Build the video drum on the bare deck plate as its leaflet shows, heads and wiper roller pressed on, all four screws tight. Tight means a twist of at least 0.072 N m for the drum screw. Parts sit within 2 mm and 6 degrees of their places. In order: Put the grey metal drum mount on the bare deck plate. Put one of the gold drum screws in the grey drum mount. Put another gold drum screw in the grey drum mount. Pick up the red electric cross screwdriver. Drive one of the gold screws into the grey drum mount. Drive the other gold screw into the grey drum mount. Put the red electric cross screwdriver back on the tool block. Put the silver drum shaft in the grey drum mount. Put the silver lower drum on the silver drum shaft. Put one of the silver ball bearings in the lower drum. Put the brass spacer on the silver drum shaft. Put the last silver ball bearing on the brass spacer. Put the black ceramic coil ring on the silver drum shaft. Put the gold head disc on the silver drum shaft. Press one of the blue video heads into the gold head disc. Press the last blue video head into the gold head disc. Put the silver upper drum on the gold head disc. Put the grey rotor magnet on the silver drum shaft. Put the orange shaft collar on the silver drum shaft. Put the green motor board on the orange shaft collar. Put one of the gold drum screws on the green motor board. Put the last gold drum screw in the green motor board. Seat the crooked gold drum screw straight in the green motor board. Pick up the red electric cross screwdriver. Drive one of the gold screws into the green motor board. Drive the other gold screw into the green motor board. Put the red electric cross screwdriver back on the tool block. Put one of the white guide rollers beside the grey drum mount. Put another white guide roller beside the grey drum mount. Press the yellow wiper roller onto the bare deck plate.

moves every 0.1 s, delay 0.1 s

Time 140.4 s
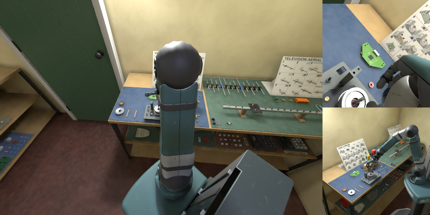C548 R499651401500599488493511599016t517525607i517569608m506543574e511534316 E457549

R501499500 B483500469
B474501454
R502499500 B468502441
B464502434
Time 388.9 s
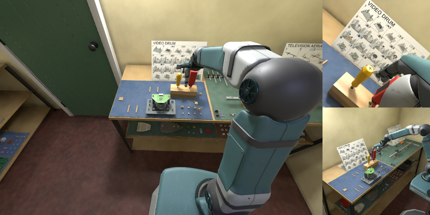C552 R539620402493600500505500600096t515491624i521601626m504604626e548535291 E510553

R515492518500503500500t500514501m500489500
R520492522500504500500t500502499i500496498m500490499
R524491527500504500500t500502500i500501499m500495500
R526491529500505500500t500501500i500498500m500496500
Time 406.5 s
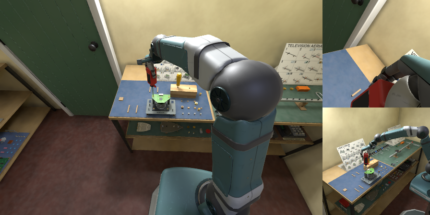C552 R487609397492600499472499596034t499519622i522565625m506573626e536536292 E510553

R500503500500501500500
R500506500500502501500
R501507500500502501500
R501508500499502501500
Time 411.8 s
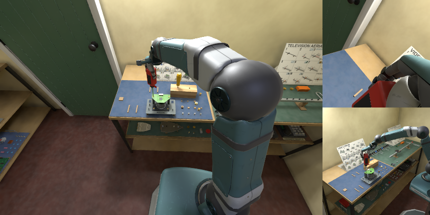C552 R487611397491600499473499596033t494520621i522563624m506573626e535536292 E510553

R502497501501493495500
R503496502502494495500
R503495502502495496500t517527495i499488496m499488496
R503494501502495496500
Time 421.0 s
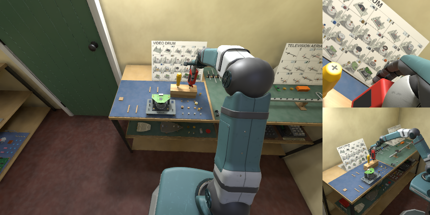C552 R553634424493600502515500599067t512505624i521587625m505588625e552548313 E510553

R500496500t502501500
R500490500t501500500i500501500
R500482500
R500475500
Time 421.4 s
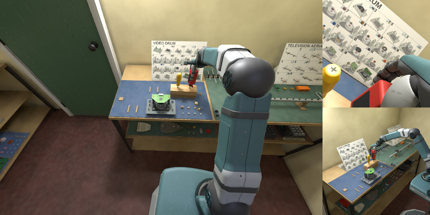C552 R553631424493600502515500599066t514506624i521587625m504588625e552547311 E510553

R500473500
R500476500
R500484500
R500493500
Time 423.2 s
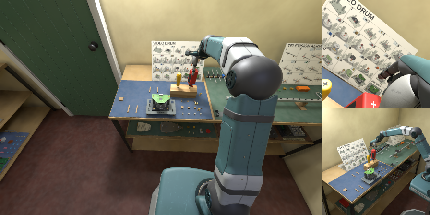C552 R553619424493600502515500599071t515488623i515605624m506543575e552545309 E510553

R503495493t500508501i500495501
R507491485500500499500t500517501i500488501
R510490477501500499500i500488501
R512494473501500498500t500513500i500491499
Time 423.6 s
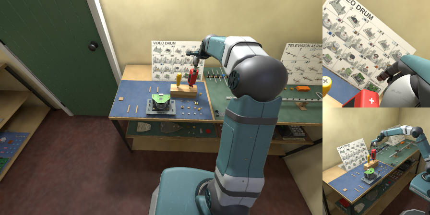C552 R555617420493600502515499599054t515500624i515595626m506543574e553541303 E510553

R513499471t500514500i500491499
R513503471499501498500t500514500i500489500
R514507471t500513500i500488500
R513511472500501498500t500510500i500488500
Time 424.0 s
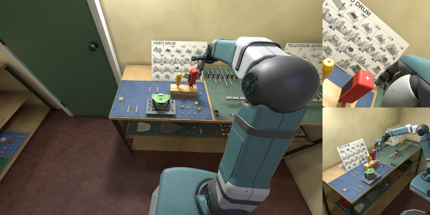C552 R560617408496600503516498599031t515516624i515582625m506543574e553536293 E510553

R512516474t500508500i500488500
R512519476500501499500t500501500i500496500
R511522478499501499500t502514497i502484497m500500498
R509525480499501499500t500502499i500495499m500501500
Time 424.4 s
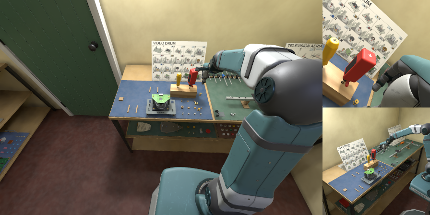C552 R565624397498600503517497598018t515524624i515571625m506543574e554533287 E510553

R508527483500501499500t501514497i502484496m500500498
R507529485t499495501i499504501m500500501
R506530488500500499500t500506499i500495499m500500499
R506531490500500499500t499493502i498508502m500500502
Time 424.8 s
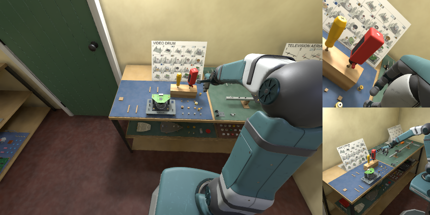C552 R568636389499600503518497598005t515532623i516561624m506543573e555534288 E510553

R505532491
R504532493
R503532495500500500500
R502533495
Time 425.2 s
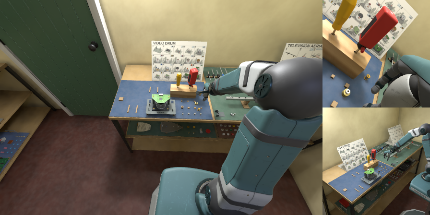C552 R570650386500600503518497598012t515527624i515566625m506543575e557537295 E510553

R502533497500500500500
R501531498
R500525499
R500518499
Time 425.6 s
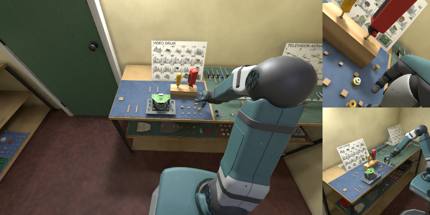C552 R570664385501600503519497598013t515527624i515566625m506543575e558542303 E510553

R500509499
hold
R500500500
hold
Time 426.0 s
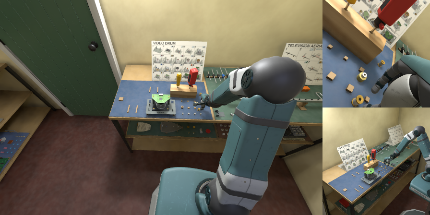C552 R570667385501600503519497598013t515527624i515566625m506543575e559543305 E510553

hold
R499504501
R497508502
R496509502500499500500
R496509501
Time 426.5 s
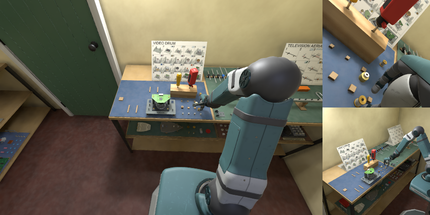C552 R569670385501600503518497598013t515527624i515566625m506543575e559544307 E510553

R497509500
R499509500
R500507500
R500505500
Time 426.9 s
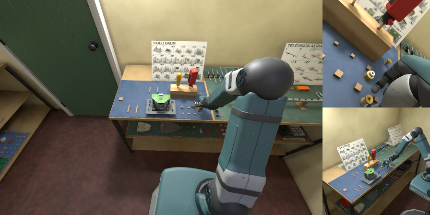C552 R568673385500600503518497598013t515527624i515566625m506543575e559546310 E510553

hold
hold
R500500500t500506500i500496500
hold
Ri500496500
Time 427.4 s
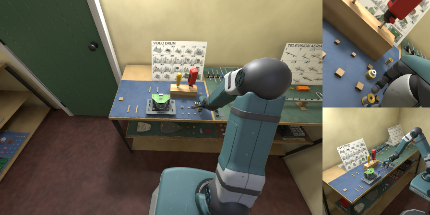C552 R568674386500600503518497598010t515529624i515565625m506543575e559547310 E510553

Rt500505500i500496500
Rt500504500i500496500
Rt500505500i500495500
Rt501503499i501497499m500500499
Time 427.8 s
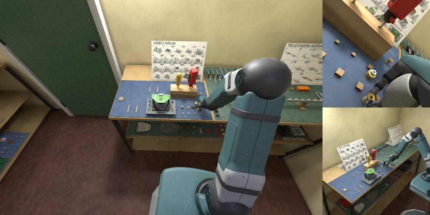C552 R568674386500600503518497598003t515534625i515561626m506543575e559547310 E510553

Rt501507497i501493497m500500497
Rt501510496i501490496
Ri501491497m500500497
Rm500500497
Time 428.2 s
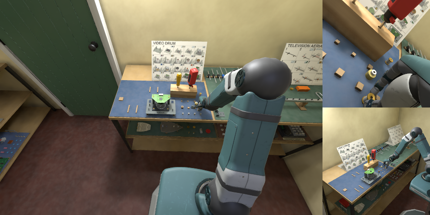C552 R568674386500600503518497598002t515535624i516560625m506543572e559547310 E510553

Rm500500497
Rm500500497
hold
R500499500m500500497
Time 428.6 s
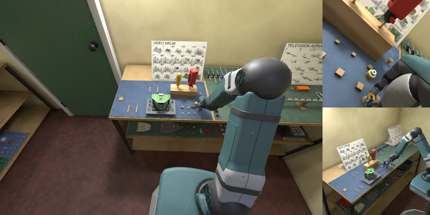C552 R568674386500600503518497598002t515535624i516560625m506544568e559547310 E510553

R500498500
R500496500m500500497
R500493500
R496487500500499500500m500500497
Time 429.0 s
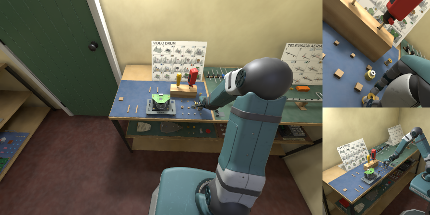C552 R568672386500600503518497598002t515535624i516560625m506544565e559546309 E510553

R491482499500498500500
R481477499500496500500
R471474499500493500500i502491497m500501499
R463473499500491500500
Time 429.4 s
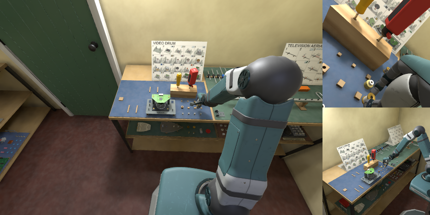C552 R561663385501600504511496599002t515535624i516560625m506544563e555541302 E510553

R457474499500490500500
R453476499500490500500
R451478499500490501500
R449480499499490501500
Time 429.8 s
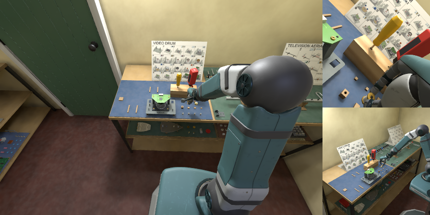C552 R542652385500600504497496600002t515535624i516560625m506545562e549536294 E510553

R449482499499489500500
R448484499500489500500
R446486498500489501500
R446490498500489501500
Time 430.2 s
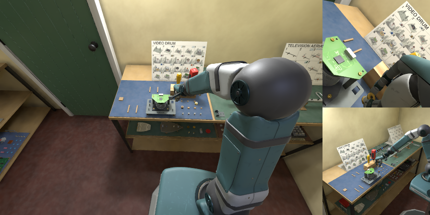C552 R521645385500600503480497598002t515535624i516560625m506545562e543535291 E510553

R446494498500489501500
R445498498500489501500
R446503498500490501500
R449513498500490500500
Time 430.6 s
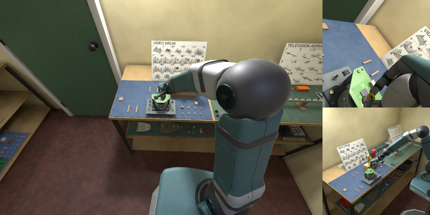C552 R499644384499600503465497594002t515535624i516560625m506545562e537537293 E510553

R454523498500491500500
R466529498500494501500
R478531498500497501500
R489525499
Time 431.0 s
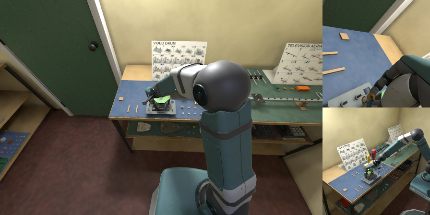C552 R485655384499600503456497590002t515535624i516560625m506545562e529543301 E510553

R496518499
R499509499
hold
R500500500501500500500
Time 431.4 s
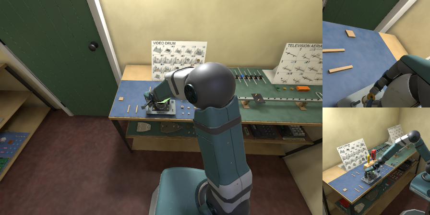C552 R483660384499600503456497590002t515535624i516560625m506545562e527545303 E510553

hold
hold
R499501498500499500500
R498503495
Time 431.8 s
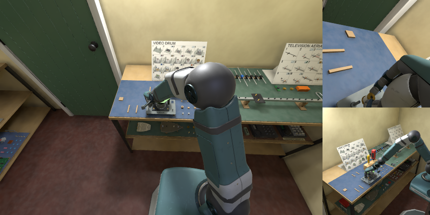C552 R483660384499600503456496590002t515535624i516560625m506545562e527545303 E510553

R498503495t502509497
R498502497
R499502499
R499503500
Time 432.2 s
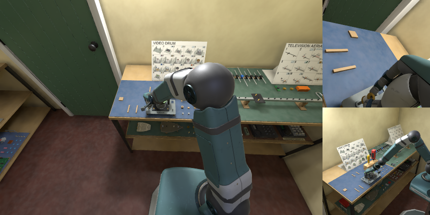C552 R483662382498600503455496589002t516535624i516560625m506545562e526545303 E510553

R500503500
R500503500
hold
hold
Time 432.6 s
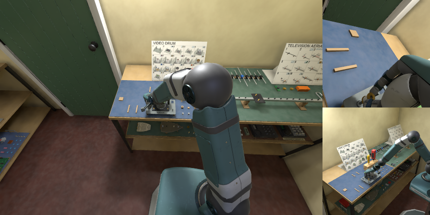C552 R483663382498600503455496589002t516535624i516560625m506545562e526546304 E510553

hold
R500503500
R500506500
R500507500
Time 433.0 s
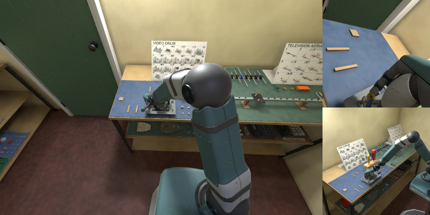C552 R482664382498600503455496589002t516535624i516560625m506545562e526546305 E510553

R500506500
R500505500
R500505500
hold
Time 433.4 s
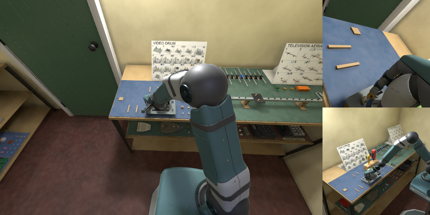C552 R482667382498600503455496589002t516535624i516560625m506545562e525547306 E510553

hold
hold
Rt500504499i500495499
Rt500499500i500499500
Rt500498500i500502500
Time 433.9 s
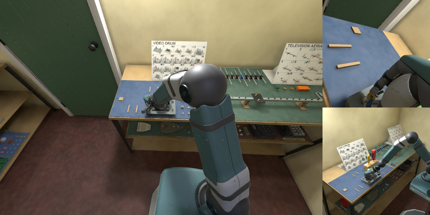C552 R482667382498600503455496589003t516535624i516560625m506545562e525548306 E510553

Rt500497500i500503500
hold
Rt500498500m500500501
Rt500497500i500501500m500500502
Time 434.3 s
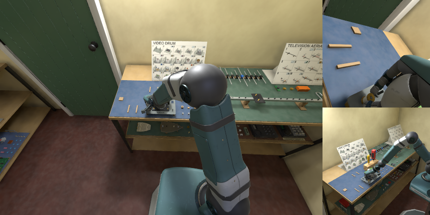C552 R482667382498600503455496589008t516531624i516563625m506545562e525548306 E510553

Ri500501500m500499507
R500497500i499501500m500499504
R500491500i499501500m500499507
R502484499t499498500i499502500m500500505
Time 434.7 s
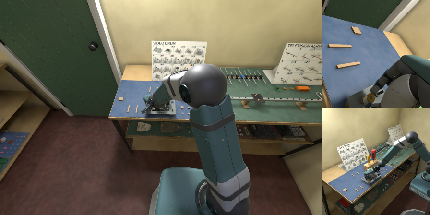C552 R482666382498600503455496589010t516529624i516565625m506544568e526547305 E510553

R505477499i500502500m500500505
R514472499500502500500
R527469499500505500500m500500502
R540472499500508500500
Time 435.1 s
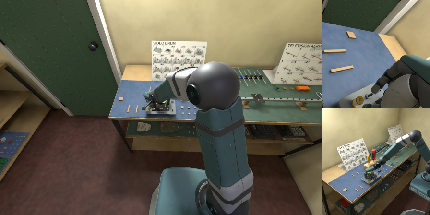C552 R487656382498600504457496590013t515527624i515567625m507543573e531541298 E510553

R548478500499509500500
R552484502499510499500
R555489505500511499500
R556494508500512500500
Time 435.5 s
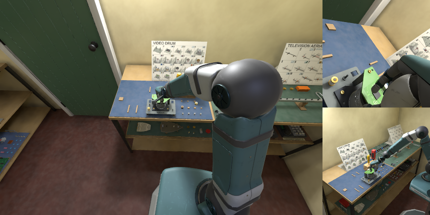C552 R507647382499600503470497595013t515527624i515567625m507543574e540535291 E510553

R556497511500512500500
R556500515500512499500
R556502518500512499500
R555505520500512499500
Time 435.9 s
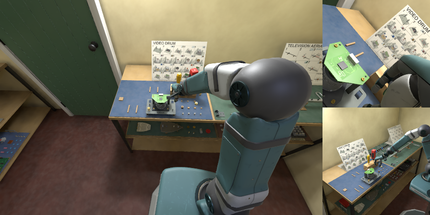C552 R529646387499600504488496599013t515527624i515567625m507543574e546535292 E510553

R554506523500511499500
R552508526500510499500
R550510528500510500500
R548513530500509500500
